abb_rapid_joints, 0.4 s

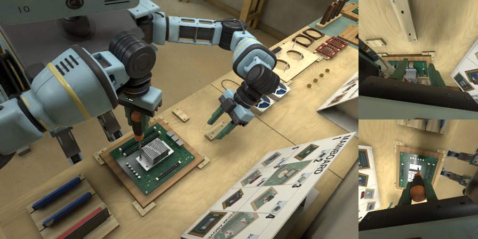R joints 139 15 -79 100 -69 101 -25, 417 -11 213, 0 2 -100, -92 -40 -1, 29. L joints 118 54 -81 95 120 -86 -69, 501 226 94, -19 -50 -85, 94 -35 0, 53. Torso joints 361. Base. Camera 779 -249 721, -45 49 -75, 66 74 8
T_ROB_R: MoveAbsJ [139.3,15.4,-78.7,99.6,-68.6,101.3,-25.3], vmax, fine, tool0;
T_ROB_R: g_MoveTo 28.9;
T_ROB_L: MoveAbsJ [118.1,54.4,-80.6,95.3,119.5,-86.1,-69.0], vmax, fine, tool0;
T_ROB_L: g_MoveTo 52.5;
Set_torso [361.3];
Set_base [0.0,0.0,0.0];

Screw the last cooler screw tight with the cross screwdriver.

T_ROB_R: MoveAbsJ [139.8,15.0,-79.2,98.6,-67.5,101.5,-74.8], vmax, fine, tool0;
T_ROB_R: g_MoveTo 0.0;
T_ROB_L: MoveAbsJ [118.2,54.4,-80.5,95.2,119.6,-86.2,-68.9], vmax, fine, tool0;
Set_torso [360.5];
